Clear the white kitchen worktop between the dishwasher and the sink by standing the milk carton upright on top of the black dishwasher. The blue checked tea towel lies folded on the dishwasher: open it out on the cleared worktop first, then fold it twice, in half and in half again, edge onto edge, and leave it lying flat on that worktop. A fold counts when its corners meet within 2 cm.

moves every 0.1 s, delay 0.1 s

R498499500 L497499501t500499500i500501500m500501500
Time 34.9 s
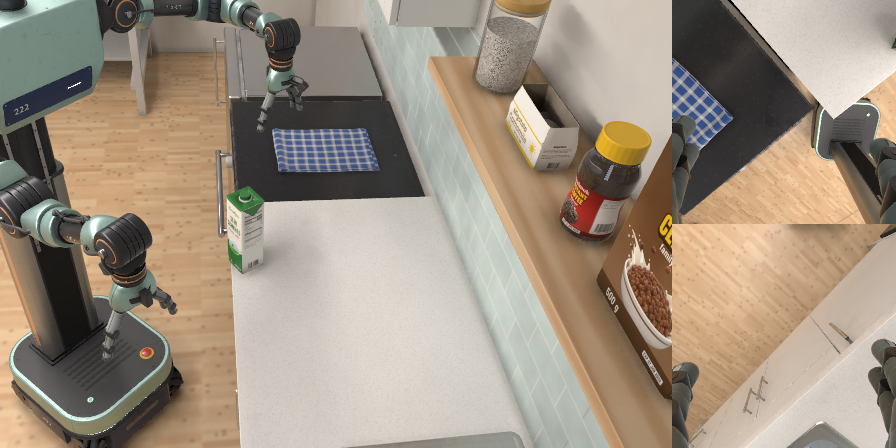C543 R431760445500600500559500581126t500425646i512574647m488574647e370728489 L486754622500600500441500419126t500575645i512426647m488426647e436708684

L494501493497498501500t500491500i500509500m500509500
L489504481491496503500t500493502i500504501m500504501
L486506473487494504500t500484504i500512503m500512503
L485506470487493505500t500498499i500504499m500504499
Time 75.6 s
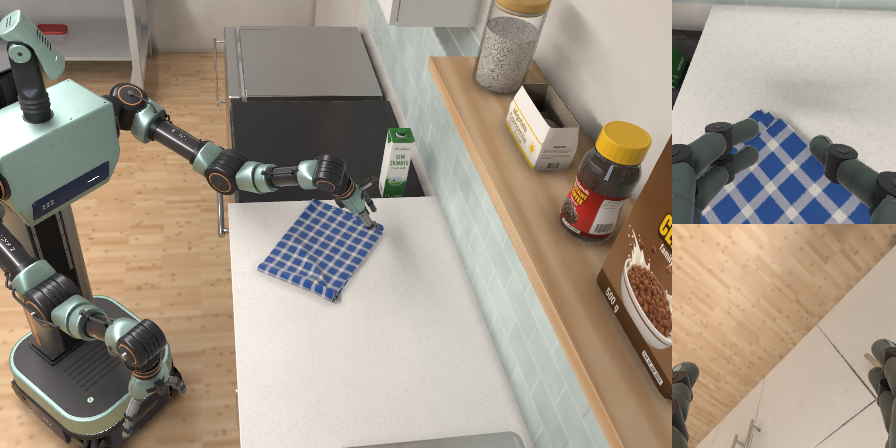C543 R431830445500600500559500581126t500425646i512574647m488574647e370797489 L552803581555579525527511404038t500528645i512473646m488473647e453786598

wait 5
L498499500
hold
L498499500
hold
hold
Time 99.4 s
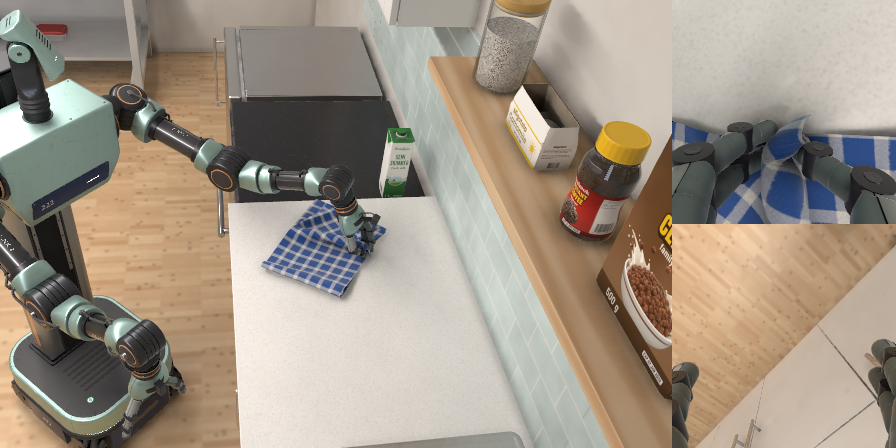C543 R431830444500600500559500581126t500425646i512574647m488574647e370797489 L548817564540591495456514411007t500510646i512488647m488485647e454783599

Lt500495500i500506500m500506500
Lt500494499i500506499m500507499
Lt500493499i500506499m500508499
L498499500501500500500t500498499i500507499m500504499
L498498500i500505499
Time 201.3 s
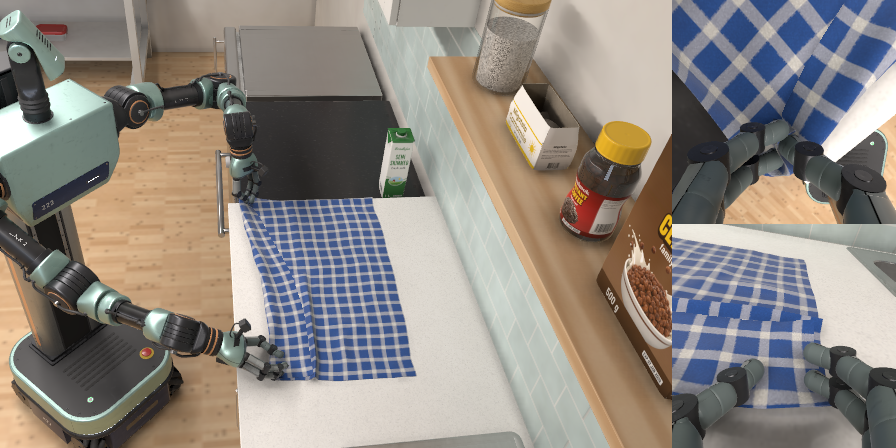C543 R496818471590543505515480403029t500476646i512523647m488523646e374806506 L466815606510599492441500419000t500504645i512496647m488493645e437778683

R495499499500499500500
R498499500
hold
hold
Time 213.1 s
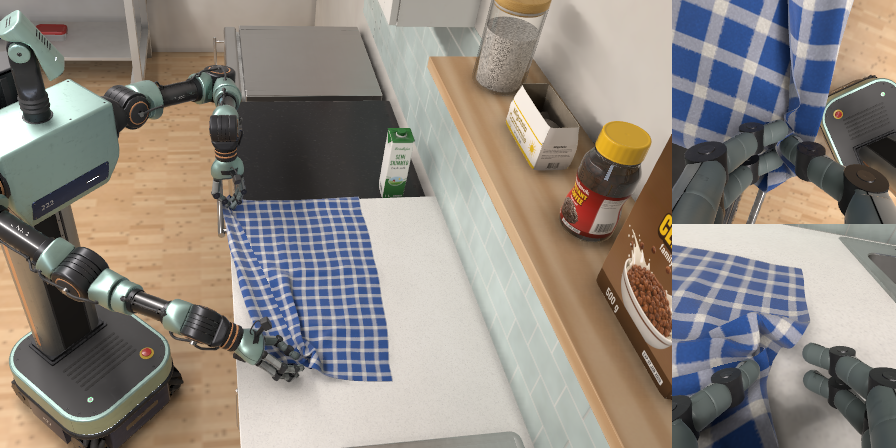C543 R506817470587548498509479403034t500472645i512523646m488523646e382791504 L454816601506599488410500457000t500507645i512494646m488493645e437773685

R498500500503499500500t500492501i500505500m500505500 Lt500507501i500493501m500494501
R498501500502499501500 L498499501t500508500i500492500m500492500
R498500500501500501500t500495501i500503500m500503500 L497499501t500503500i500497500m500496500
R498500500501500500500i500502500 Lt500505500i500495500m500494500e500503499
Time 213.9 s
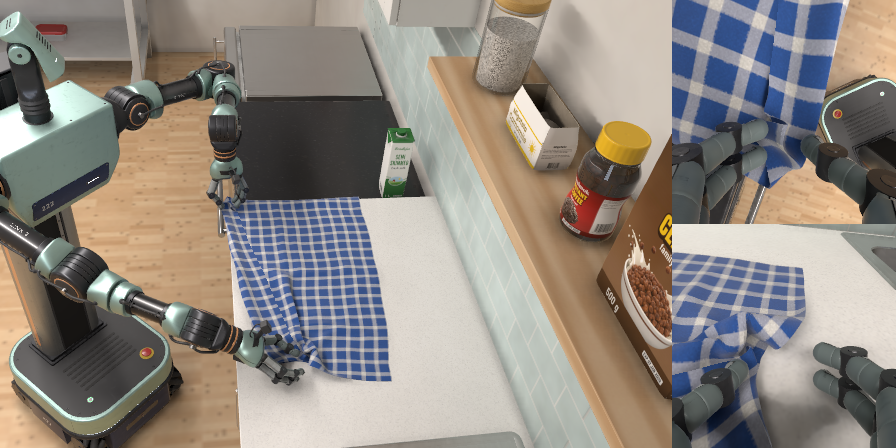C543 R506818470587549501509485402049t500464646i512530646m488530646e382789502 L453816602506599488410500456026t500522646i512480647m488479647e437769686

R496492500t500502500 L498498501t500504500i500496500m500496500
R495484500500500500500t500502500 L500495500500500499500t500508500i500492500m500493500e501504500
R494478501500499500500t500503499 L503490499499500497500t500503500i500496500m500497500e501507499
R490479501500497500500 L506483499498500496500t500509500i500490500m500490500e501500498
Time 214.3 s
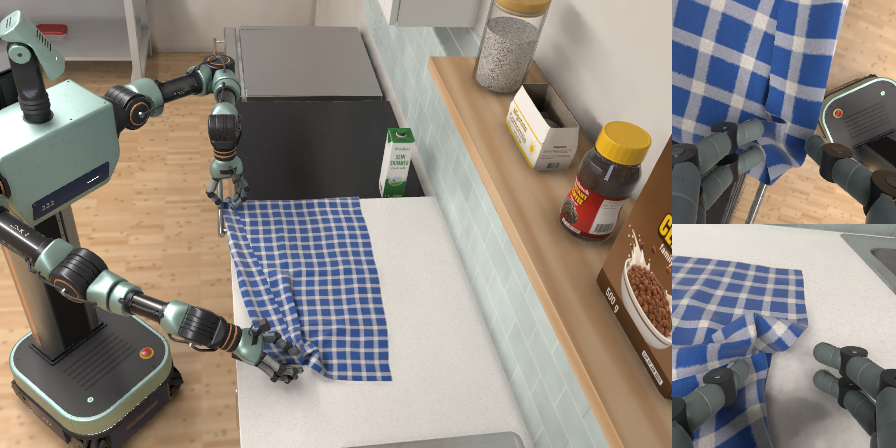C543 R505814470587549501510485402047t500466646i512530646m488530646e382790503 L454816601506599488410500456034t500526646i512475647m488475647e437767686

R484485501500495500500 L509477497498500494500t500503500i500497500m500496500e503512497
R480489501500493500500t500501500 L516474494496499492500t500511500i500489500m500489500e505529488
R479494502500492500500 L522475492494497492500t500503500i500497500m500497500
R483499501500494500500 L532478489491494493500t500510500i500490500m500490500
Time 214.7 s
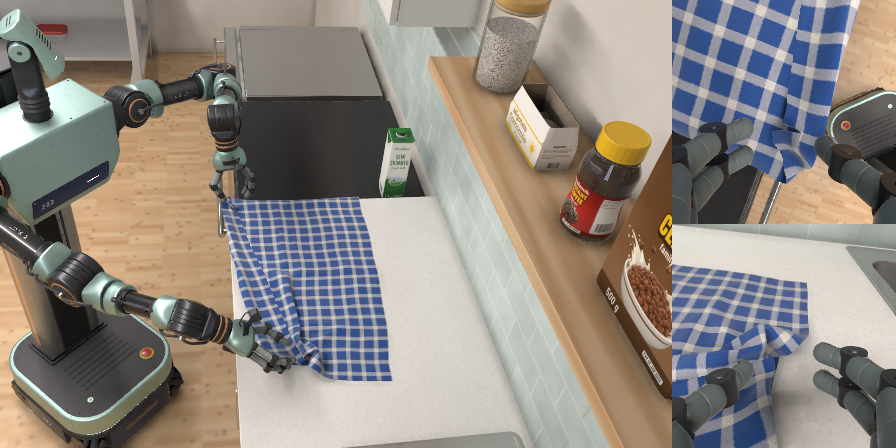C543 R499807470587549507517485402045t500468645i512530646m488530646e379795502 L459806599515597483411506456048t500533646i512468647m488468647e438772684

R488497501500496499500 L542480485488491493500t500503500i500497500m500497500
L550484482486489494500t500507500i500493500m500493500
R497499500500499500500 L554486481485488494500
L556487480485487494500
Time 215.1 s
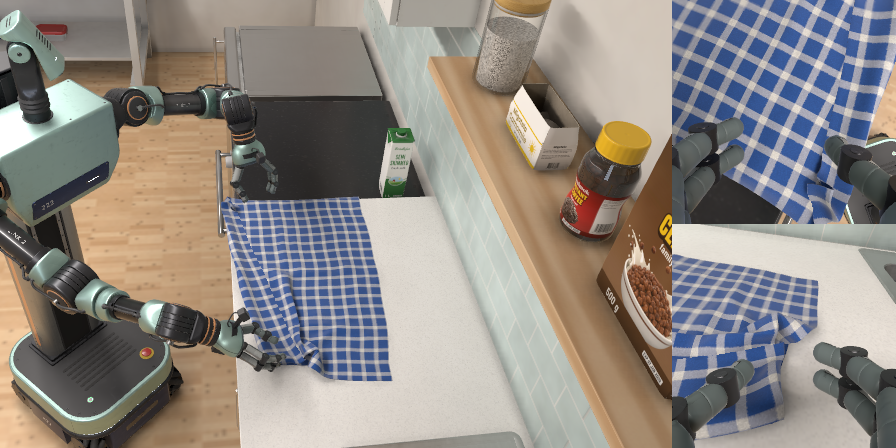C543 R494807471586549513523485404044t500468645i512530646m488530646e376799501 L477798593526592470417506444062t500540646i512461647m488461647e442786675

L556488482486486494500
L556491482487486495500
L557494480488486495500i500499500
R499499500 L556499477490486496500
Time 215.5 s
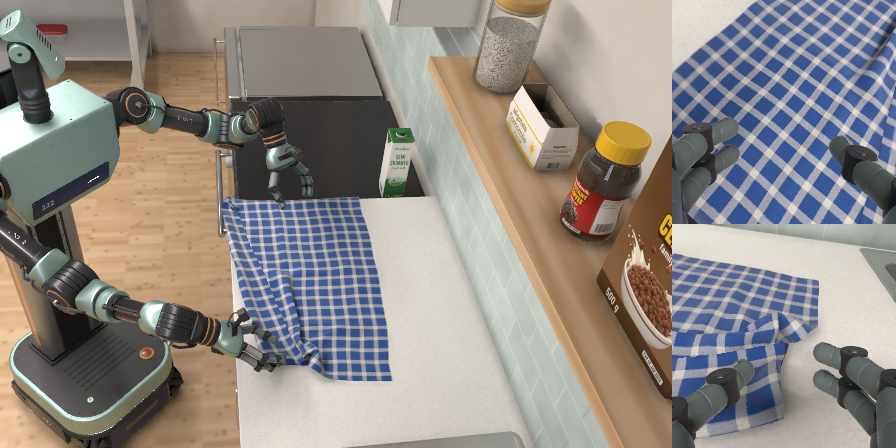C543 R494807471586549513523485404044t500468645i512530646m488530646e376799501 L503793584539582458430496429069t500544646i512458647m488458647e447799657

L553504474493487497500
L549509467495488498500
L541512460497490499500
L531514453501493499500
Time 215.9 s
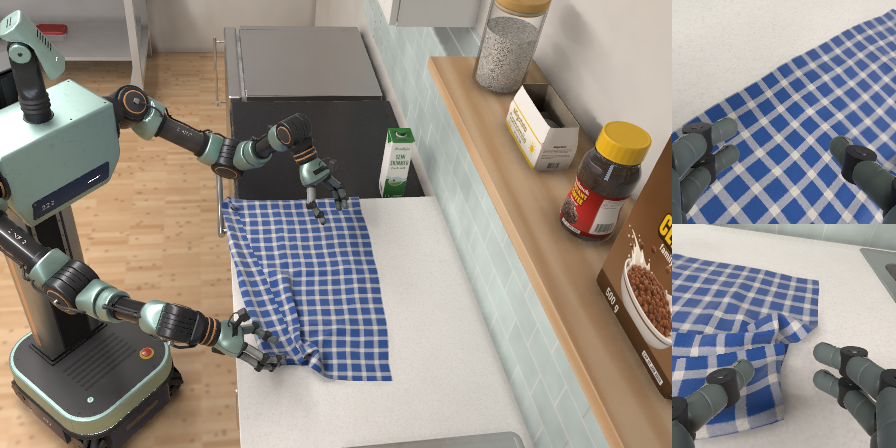C543 R494807471586549513523485404044t500468645i512530646m488530646e376799501 L527795572549576457444489418069t500544646i512457647m488458647e450804632

L521515448504496499500
L510514443507498498500
L501511440509501498500
L493507442510503497500
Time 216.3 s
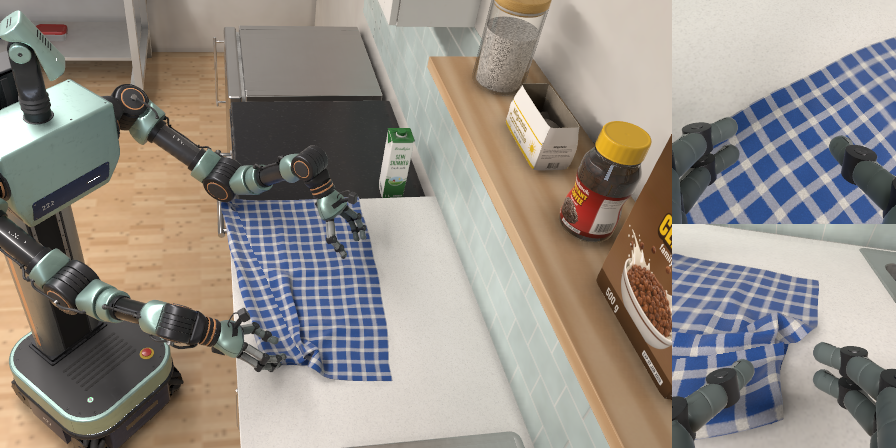C543 R494807471586549513523485404044t500468645i512530646m488530646e376799501 L538802549551578463450493414069t500544646i512457647m488458647e449799604

L489505448509504497500
L490504460507504497500
L493501476505503498500
L496500489
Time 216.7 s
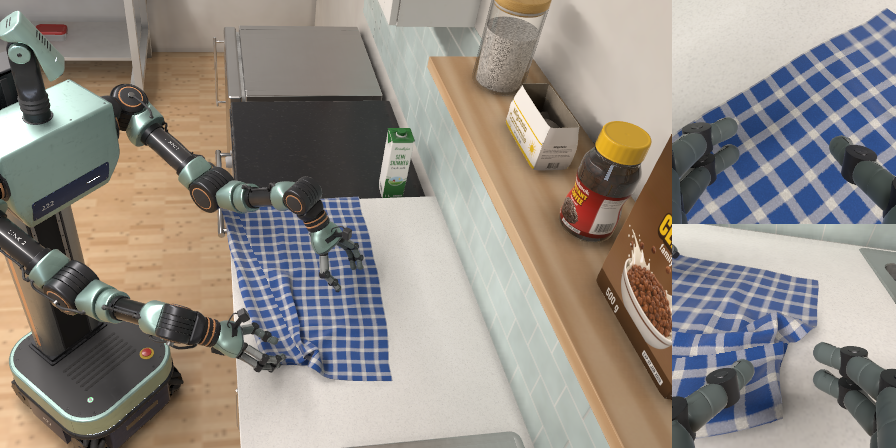C543 R494807471586549513523485404044t500468645i512530646m488530646e376799501 L534805527552580471445506417069t500544646i512457647m488458647e444791585

L498499498
L499499501500500499500
L499499501
hold
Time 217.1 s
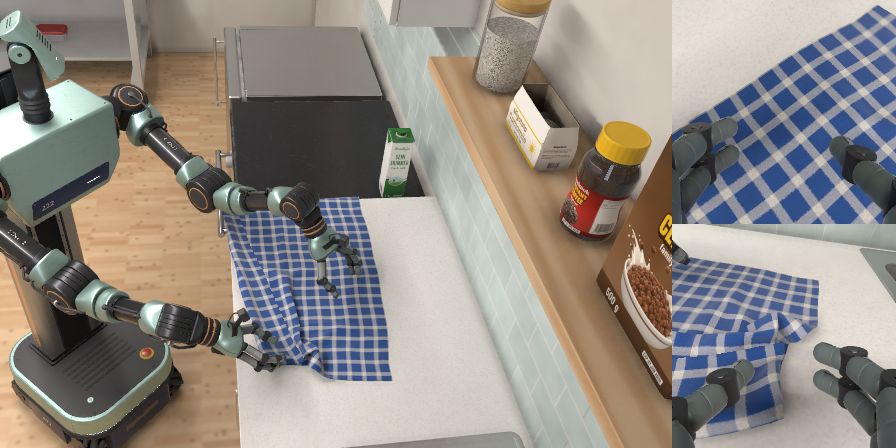C543 R494807471586549513523485404044t500468645i512530646m488530646e376799501 L534805524552580472444508418069t500544646i512457647m488458647e443790583

R498499501
R498501503 L499501503
R498503506 L499505506501499501500
R498506511 L499510510502498502500
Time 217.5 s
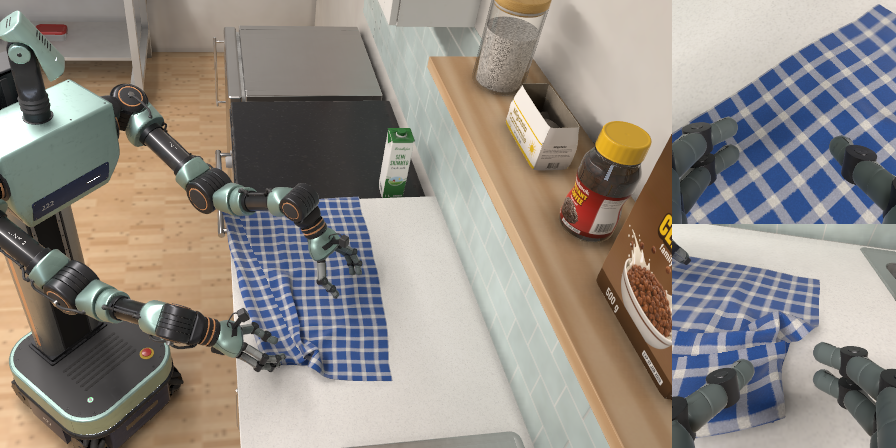C543 R494808472586549513523485404044t500468645i512530646m488530646e376799502 L534806524553580472444508418069t500544646i512457647m488458647e443790583

R498509515 L499513513
R498511517 L499516514502498501500
R498511516 L500516514502498501500
R498511512 L499514510501499501500
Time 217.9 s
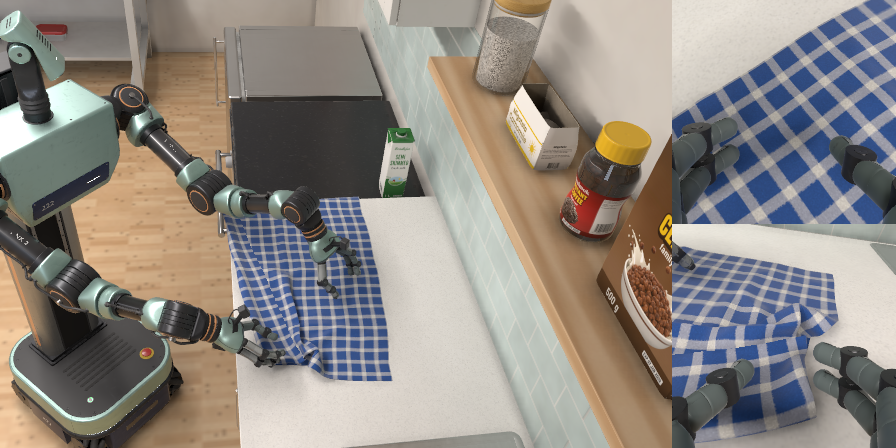C543 R494812478586549513523485404044t500468645i512530646m488530646e375804506 L534812530552582476446510416069t500544646i512457647m488458647e443794586

R498511507 L499511506501499501500
R498509503 L499508503
R498507501 L498507501
R499505500 L498504500
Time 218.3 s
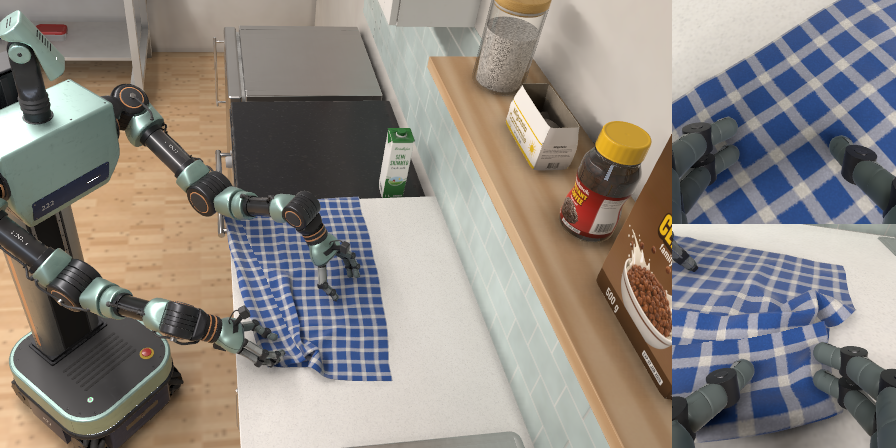C543 R493817481586549513523485404044t500468645i512530646m488530646e374807510 L534818532551583478447510416069t500544646i512457647m488458647e443797587

R499504500 L499503500
L499504500t500501500
hold
hold
R501502499 L501503500501500499500t500502500
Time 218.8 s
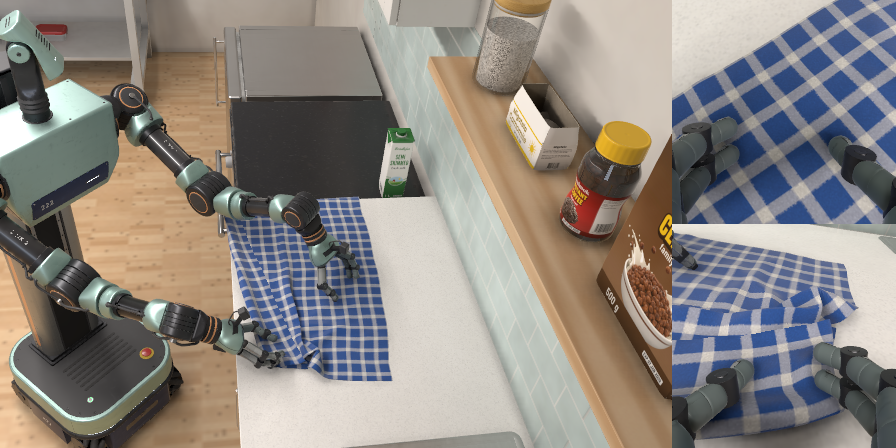C543 R493818481586549513523484404045t500468645i512530646m488531646e374807510 L534818532551583477447509416069t500543645i512457647m488458647e442797588

R502502499500501500500 L504503499500500498500
R504501497500502500500 L508503498499500496500t500502500
R507501496501502501500m500500501 L511503498499500494500
R508501496501503501500 L513503497498499493500
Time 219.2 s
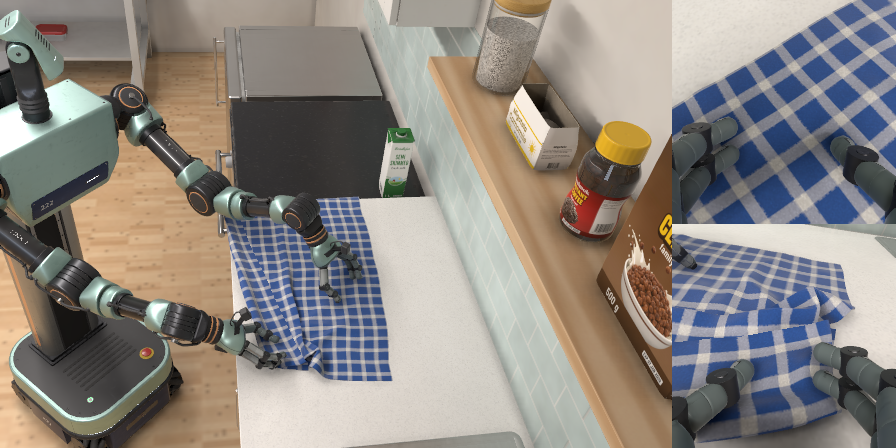C543 R495818480587549511522484404044t500468645i512530646m488530646e375806509 L536818531554580475447510415070t500545645i512457647m488458647e443797588

R508501496500503500500m500501501 L514504497498499493500
R508501496500503500500 L514503497498499493500
R508501496501503500500m500502501 L514503497498499493500
R508501496501503500500 L514503497498499492500t500499501
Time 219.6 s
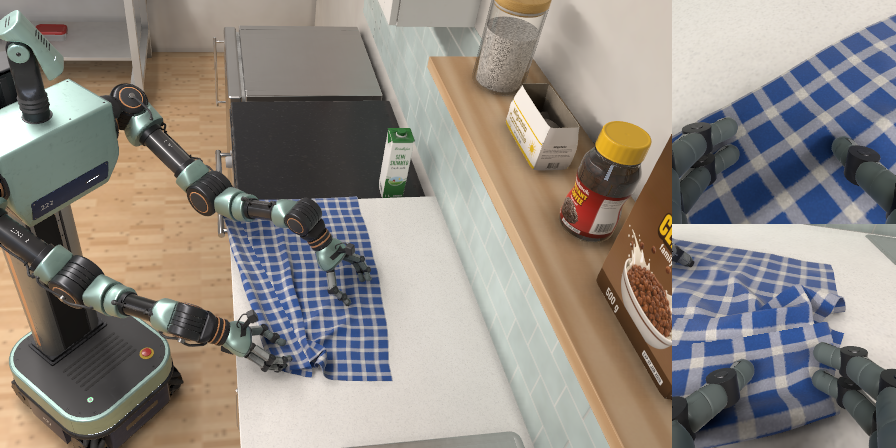C543 R499818478587549508517484403044t500468645i512530646m488529647e377802508 L542818530562573472449511414071t500546645i512457647m488458647e443798589

R508501496500503500500m500502501 L513503497498499492500
R508501496500503501500 L513504497498499493500
R508501496500503501500m500502500 L514504497498500493500t500498500
R508501496501502500500 L513504497498500493500
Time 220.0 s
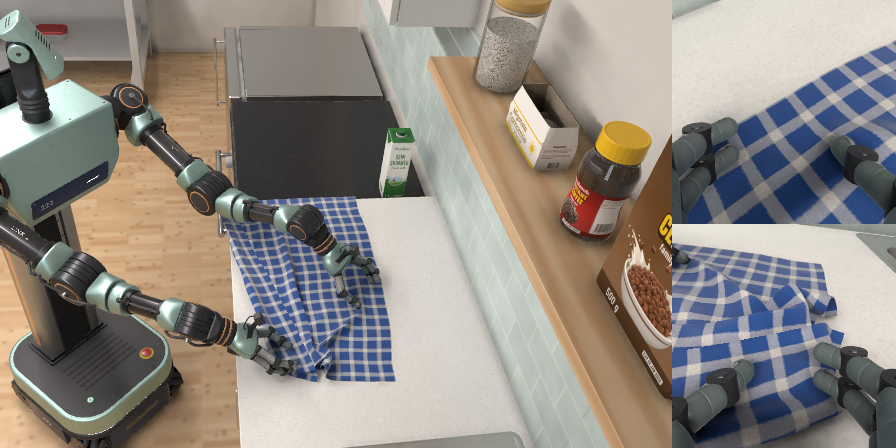C543 R502818476587549504513484402044t500468645i512530646m488530647e379798507 L549818528570565469451512413071t500545646i512457647m488458647e443798589

R508501496501502500500 L512504498498499493500
R506501497500502500500 L509503498499499495500
R503501499 L506503499500500497500
R500501500501501500500
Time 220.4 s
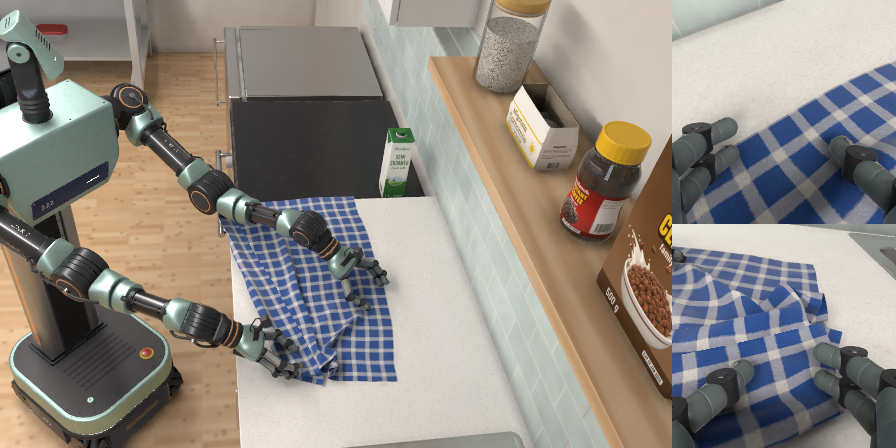C543 R506818474587549501510484402045t500468645i512530646m488531647e381793506 L554818527575557467453512413069t500544645i512457647m488458647e444797589

R499501500
hold
hold
L498499501t500499500i500501500m500501500
L497495502501499500500i500501500m500500499
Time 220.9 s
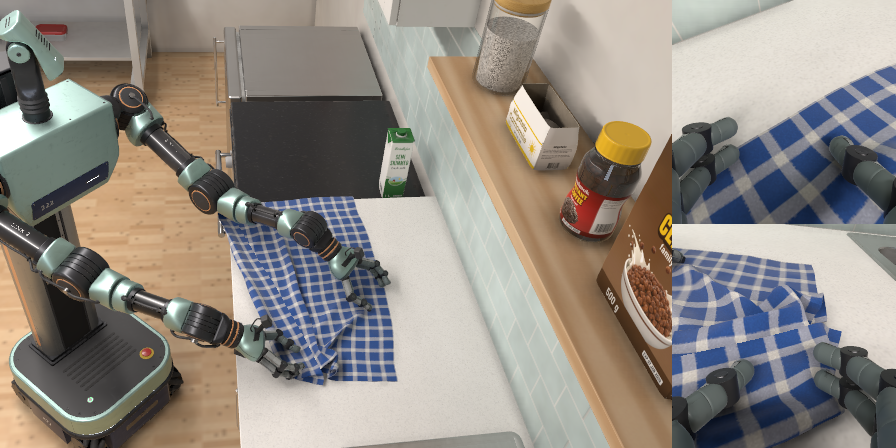C543 R506818474587549501509485402045t500468645i512530646m488531647e382792505 L554818527576557467452512413069t500544645i512457647m488458647e444797589

L496488504t500495500i500503500m500503500
L495481507500499500500t500489499i500508499m500508499
R496501501 L495479516500498502500t500499500i500501500m500501500
R495501501500499500500 L497481526500496504500t500503500
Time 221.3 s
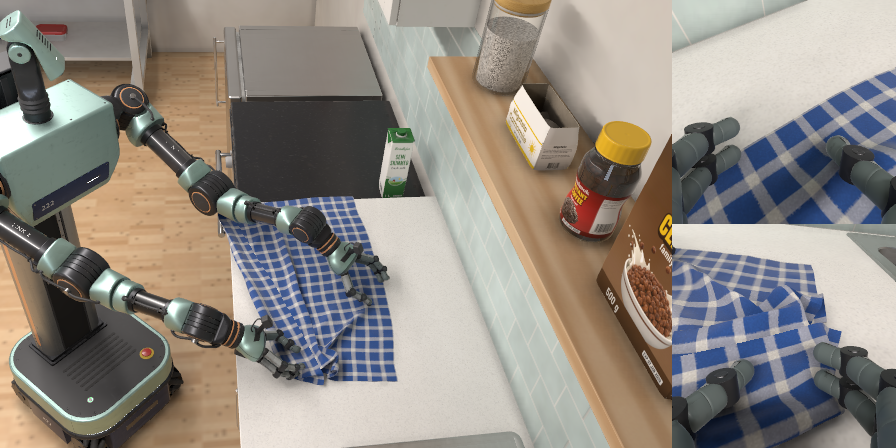C543 R506818474587549501509485402045t500468645i512530646m488531647e382792506 L553814529576557468454513412062t500539645i512460647m488460647e443798590

R492501501 L500484538500494507500
R488500500500498501500 L500487547500492509500m500498500
R486500500500497501500m500499500 L499491553500491510500
R486500500500497500500 L498494556501490512500
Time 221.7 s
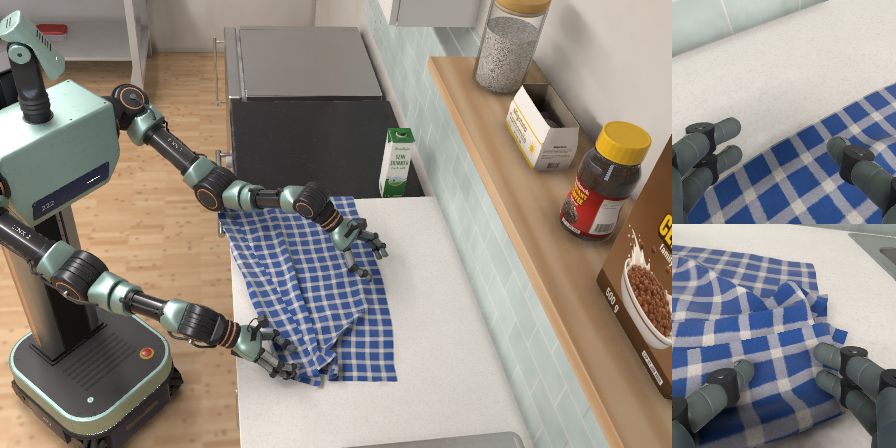C543 R503818474587549502511484402045t500468645i512530646m488532647e380796506 L553807545572564475460509409065t500542645i512460647m488460646e446799597

R485500499 L495496559501489514500
R485500499501498500500m500498500 L491497557501490514500
R485500499501497500500 L487498557502490515500
R485500499500497500500m500498500 L484497556502490516500
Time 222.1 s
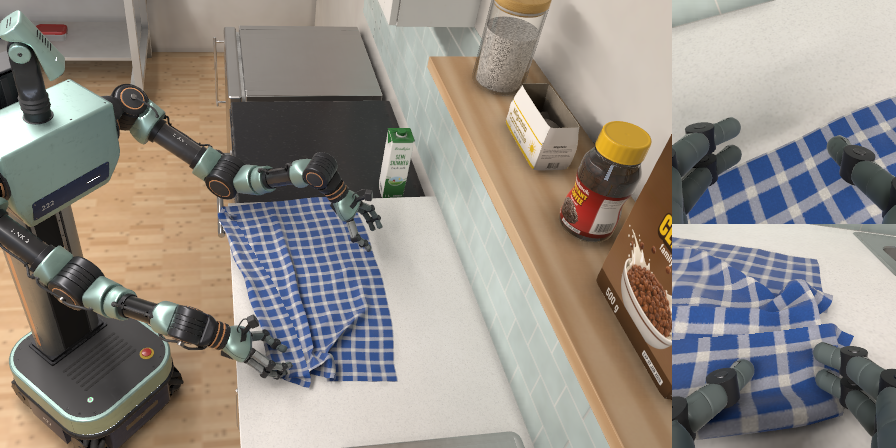C543 R498818474587549505515484402045t500468645i512530646m488532647e377802507 L551806570562577486474503404065t500542645i512459647m488460646e452798610

R485500499500497500500 L481497555502490517500
R485500499 L479497552503490517500
R485500499501498500500 L480496544503491515500
R485500499500497500500 L482496536502493513500
